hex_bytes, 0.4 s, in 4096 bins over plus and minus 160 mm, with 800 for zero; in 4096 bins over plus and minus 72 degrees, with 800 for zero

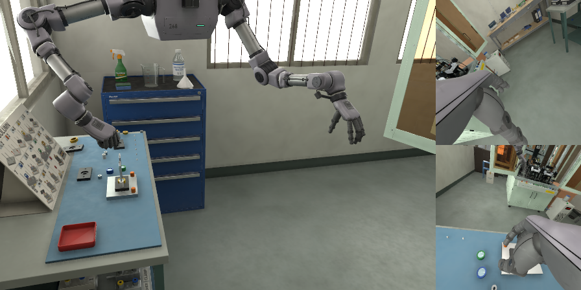R -400 552 1192, -2 94 33, 99 6 -11, 17, tips 15 24 125, 22 68 126, 5 44 74, -11 40 66, -27 38 60. L 503 505 1246, 0 100 0, -49 0 87, 96, tips 15 12 123, 26 -105 124, 5 -106 125, -16 -106 122, -40 -102 103. Base. Camera 703, 1 41 91, 100 -3 0

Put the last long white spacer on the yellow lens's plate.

A6F5A9AD186382F72FD31800800800800800800800800800800800800800800800800800800800800800000800800800800800800800800800800800800800800800800800800
